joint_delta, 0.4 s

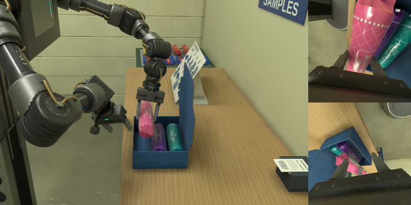R joints 45 42 -81 121 -42 -44 54, 406 -111 172, 33 45 -83, -94 23 -24, 70. L joints 70 9 -97 70 -65 0 64, 502 22 150, -15 -27 -95, 98 5 -17, 62. Torso joints 940. Base. Camera 528 -1108 757, 0 90 -43, 100 1 3

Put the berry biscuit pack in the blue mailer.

R498501500499503501496500 L492493479478524511489493 T501
